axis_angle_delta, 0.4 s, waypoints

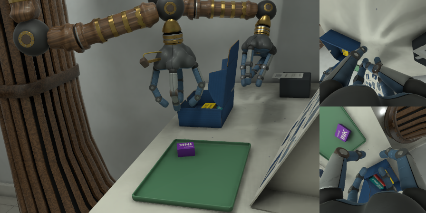R 493 -118 918, 0 1 -100, -18 98 1, 62, tips 0 -41 179, 41 0 179, 0 40 179, -40 0 178. L 678 255 885, -13 -47 -87, 37 79 -48, 0, tips 0 -28 161, 32 -5 189, -1 -36 190, -24 -3 188. Base. Camera 836 -1154 1254, -35 89 -30, 94 34 -9

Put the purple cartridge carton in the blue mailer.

right position: 5.0 -12.1 -1.6; rotation: -0.05 0.02 1.00 9.2; gripper: 6.4; thumb: 0.0 -0.1 0.0; index: 0.1 0.0 0.0; middle: 0.0 0.1 0.0; ring: -0.1 0.0 0.0
left position: 0.0 0.0 0.0; thumb: 0.0 -0.2 -0.2; index: 0.0 0.1 0.0; middle: 0.0 0.4 -0.1; ring: -0.8 0.0 0.1
base: 0.0 0.0 0.0
